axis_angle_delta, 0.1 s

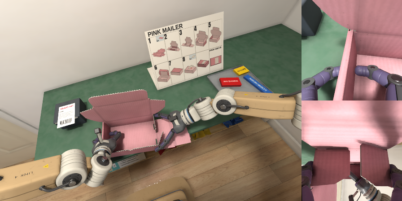R 400 -93 40, 13 82 -56, -99 16 0, 126, tips 0 -78 144, 0 77 145. L 470 108 17, 75 -2 -66, -2 -100 1, 13, tips 0 13 129, 0 -16 133. Base. Camera 179 -48 610, 55 -12 -83, -31 -95 -7

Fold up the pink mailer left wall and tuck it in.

right position: 1.0 -0.3 0.0; rotation: 0.01 0.02 1.00 3.2; gripper: 12.3; thumb: 0.0 1.5 0.5; index: 0.0 -2.4 0.7
left position: 0.1 -0.1 0.4; rotation: -0.24 -0.96 0.15 0.3; gripper: 1.9; thumb: 0.0 0.6 0.0; index: 0.0 -0.4 -0.1
base: 0.0 0.0 0.0
